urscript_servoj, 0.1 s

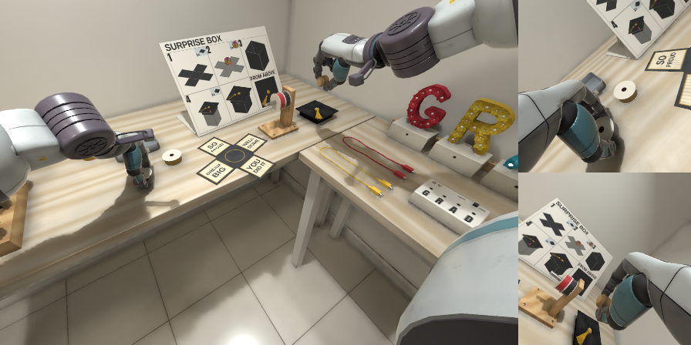R joints 50 132 -37 131 4 -31 113, 618 -589 202, 46 -30 -84, 86 -8 50, 9, tips 22 38 153, 24 79 154, 9 56 78. L joints 128 28 -98 104 -124 65 -113, 776 -74 21, 0 0 -100, -94 34 0, 38, tips 21 -27 153, 30 -85 154, 6 -86 155. Torso joints 282. Camera 241 -52 436, 57 -46 -69, -63 -78 0
servoj([0.8773, 2.2981, -0.6466, 2.2784, 0.0640, -0.5433, 1.9648]) # right
rq_move(236) # right
set_thumb([0.022, 0.038, 0.153]) # right
set_index([0.024, 0.079, 0.154]) # right
set_middle([0.009, 0.056, 0.078]) # right
servoj([2.2383, 0.4828, -1.7160, 1.8236, -2.1635, 1.1281, -1.9756]) # left
rq_move(173) # left
set_thumb([0.021, -0.027, 0.153]) # left
set_index([0.030, -0.085, 0.154]) # left
set_middle([0.006, -0.086, 0.155]) # left
set_torso([0.282])

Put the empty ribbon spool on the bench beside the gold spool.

rq_move(255) # right
set_thumb([0.026, 0.064, 0.144]) # right
set_index([0.028, 0.053, 0.145]) # right
rq_move(205) # left
set_thumb([0.021, -0.030, 0.153]) # left
set_index([0.030, -0.083, 0.154]) # left
set_middle([0.006, -0.085, 0.155]) # left
